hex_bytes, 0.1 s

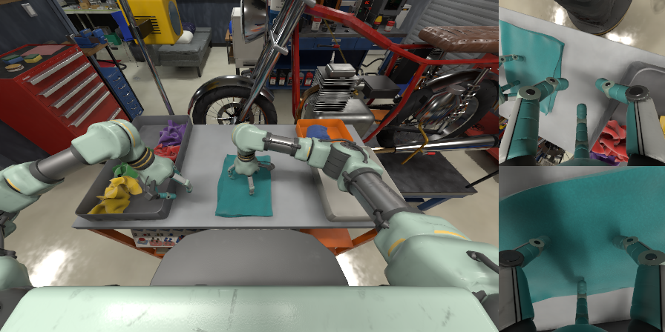R -10 580 376, 0 100 -1, -69 -1 -72, 103, tips 0 -59 147, 52 30 147, -52 30 147. L -229 484 281, 30 95 2, -67 22 -71, 48, tips 0 32 147, 28 -16 147, -28 -16 147. Base. Head 0 52. Camera 1489, 0 79 61, 100 0 0

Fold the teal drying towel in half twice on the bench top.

82E7FE7A97EE7E98A665F8008128017C07DB80082E7E18008477EC8477F47C2808A4E800800800800800800800800800800800800800800
